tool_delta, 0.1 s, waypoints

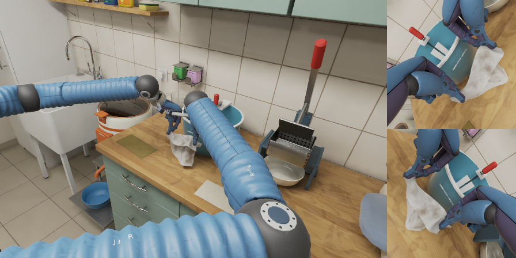R 43 524 778, 0 100 0, 26 0 97, 0, tips 15 30 144, 15 45 141, 6 38 71, -9 36 58. L -62 525 850, 0 100 0, -81 0 -58, 0, tips 16 -26 145, 16 -42 140, 7 -38 70, -9 -36 58. Camera 669, 3 52 86, 100 -6 0

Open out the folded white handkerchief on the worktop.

R519448535t503538493i506470481m500500497r500499500 L519552534500500500501t502462494i505527482m501501498r500501500
